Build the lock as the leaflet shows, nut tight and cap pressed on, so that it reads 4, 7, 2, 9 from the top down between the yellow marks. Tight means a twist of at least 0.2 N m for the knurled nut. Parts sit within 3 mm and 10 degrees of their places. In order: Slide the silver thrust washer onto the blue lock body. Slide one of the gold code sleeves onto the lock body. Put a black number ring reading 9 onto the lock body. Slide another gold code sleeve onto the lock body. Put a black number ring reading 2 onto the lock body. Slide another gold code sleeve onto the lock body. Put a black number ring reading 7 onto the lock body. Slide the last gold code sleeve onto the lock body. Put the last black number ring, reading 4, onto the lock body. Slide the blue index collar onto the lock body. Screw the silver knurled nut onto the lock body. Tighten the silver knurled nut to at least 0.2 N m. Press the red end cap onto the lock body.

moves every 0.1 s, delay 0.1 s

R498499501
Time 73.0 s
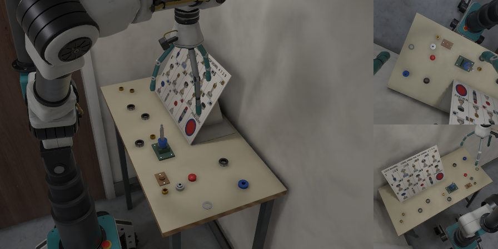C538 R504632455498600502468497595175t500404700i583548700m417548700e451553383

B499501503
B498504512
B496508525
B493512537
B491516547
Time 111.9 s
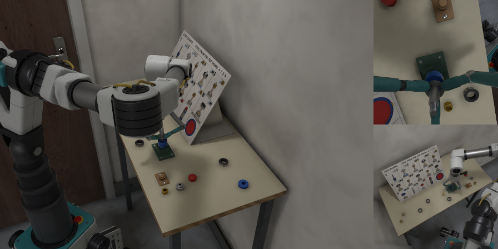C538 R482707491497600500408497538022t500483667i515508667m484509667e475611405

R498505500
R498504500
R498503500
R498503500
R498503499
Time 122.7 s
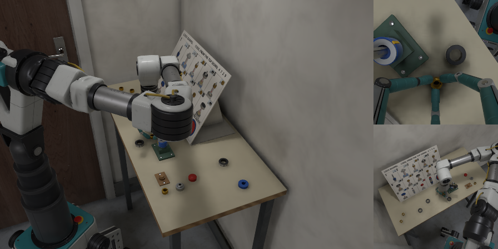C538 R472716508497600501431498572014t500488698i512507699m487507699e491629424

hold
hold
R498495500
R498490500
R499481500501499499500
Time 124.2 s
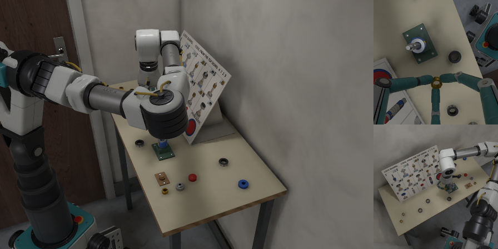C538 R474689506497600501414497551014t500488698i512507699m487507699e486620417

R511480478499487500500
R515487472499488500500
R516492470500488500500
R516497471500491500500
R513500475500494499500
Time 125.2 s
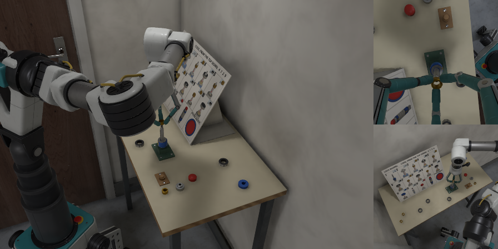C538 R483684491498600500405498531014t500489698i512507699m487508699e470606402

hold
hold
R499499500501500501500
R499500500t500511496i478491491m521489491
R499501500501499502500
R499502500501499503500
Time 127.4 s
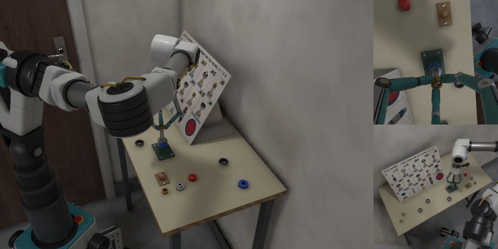C538 R483689491491600503405490529014t500488698i512507699m487508699e469607401

R499500501
R499501501
R499501500500499499500
R499502500
R499502500
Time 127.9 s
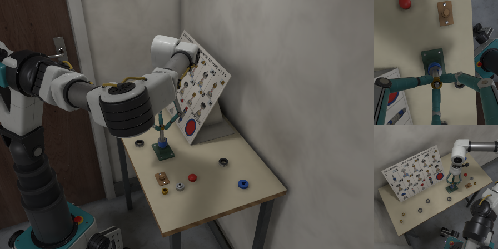C538 R483690491491600502404491527014t500488698i512507699m487508699e469607401

hold
R499501500i478491491m522491491
R499501500
R498501500
hold
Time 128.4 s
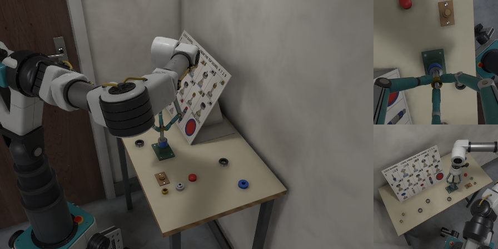C538 R483691491491600502404491527014t500488698i512508699m487508699e470607401

hold
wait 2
R499500500
R498501500
R498502500500501500500
R498502500
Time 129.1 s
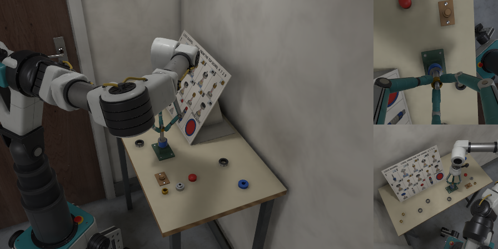C538 R483691491491600502404491527014t500488698i512508699m487508699e470607401

R498503501
R498504501500501500500
R498505500
R499505500
R499505500i477492490m522490491e500503498
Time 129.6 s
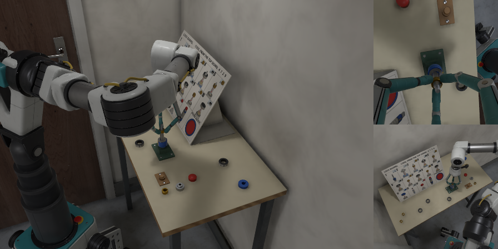C538 R483694491491600502405491529014t500488698i512508699m487508699e470607402

R499505500
R499506500
R499506500
R498506500i478491491m522491491
R498506499
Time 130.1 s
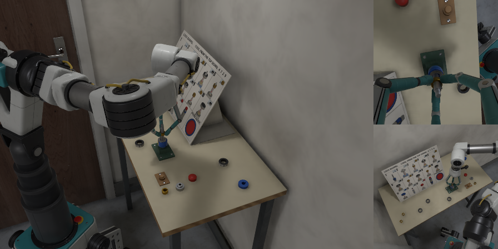C538 R483697491491600502405491529014t500489698i512508699m487508699e471608402

R498506499
R498506500
R498505500
R499505500
R499504500
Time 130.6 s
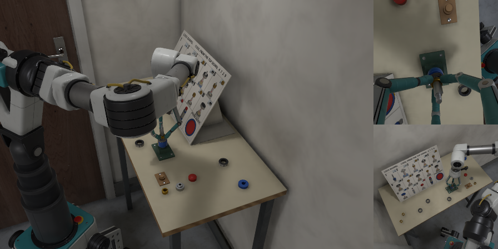C538 R483700491491600502405491529014t500489698i512508699m487508699e471608402

R499504501
R498504501
R498504501t500510497i479490491m523492491
R498503500
R498502500
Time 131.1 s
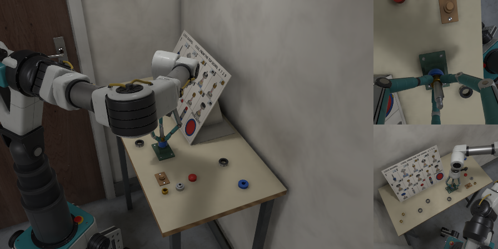C538 R483702491491600502405491529014t500488698i512508699m487508699e472609403

hold
R499499500
hold
hold
hold
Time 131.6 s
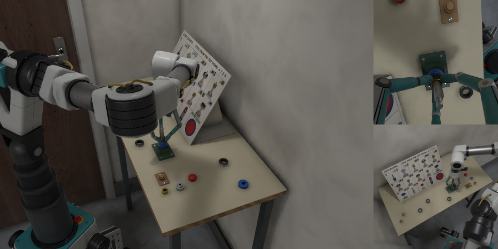C538 R483702491491600502405491529014t500488698i512508698m487508699e472609403

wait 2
Rt500507498i486494495m515494495
Rt500502500i497499499m504499499
Rt500499500i501500500m499500500
Rt500498500i501500500m499501500
Rt500498500i501501500m498501500
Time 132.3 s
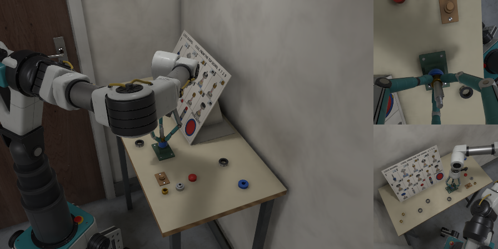C538 R483702491491600502405491529018t500486699i514508699m486509699e472609402

Rt500498500i501501500m498501500
Rt500492500i506504500m494503500
Rt500487500i510506500m490506500
Rt500488500m492504500
Rt500493500
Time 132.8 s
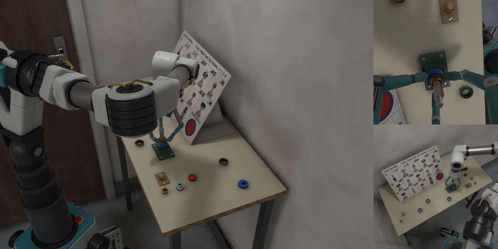C538 R483702491491600502405491529042t500473699i523514699m476514699e472609403

Rt500497500m498500500
Rt500499501
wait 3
R498492500
R498484501
R499471500
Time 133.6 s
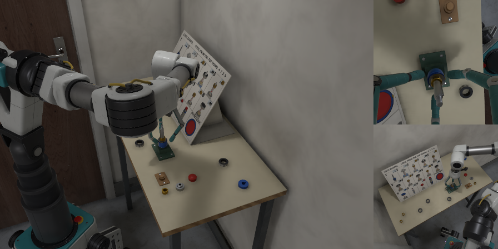C538 R483701491491600502405491529046t500470700i525515699m475514699e472608402

R498462501
R495455504500502499500
R490454511499503499500
R482465525499504499500e523513518
R475479539499505500500
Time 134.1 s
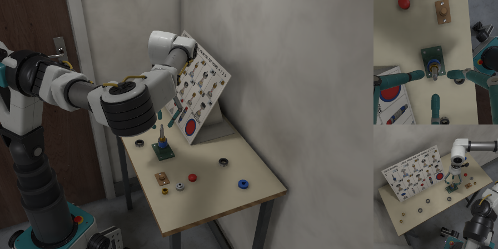C538 R482685493492600502405492531046t500470700i525515699m474514699e470607402

R472493547499505500500
R471501550499505500500
R471506549499505499500
R472509549500505499500
R473511549500506499500e529564578
